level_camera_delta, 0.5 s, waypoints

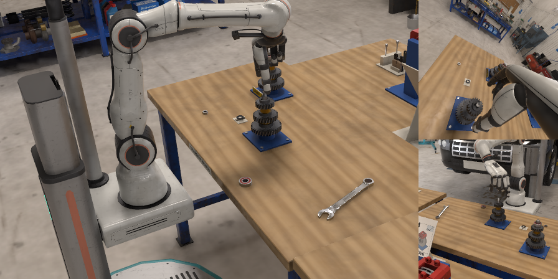R 104 772 1696, 0 100 0, -7 0 100, 83, tips 21 -1 179, 28 134 180, 7 72 145, -14 58 93, -31 55 84. Base. Camera 998, -5 50 86, 100 10 0

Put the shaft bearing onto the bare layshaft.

R500500500500500500517t500485496i493515496m501489461r500500501l501500500
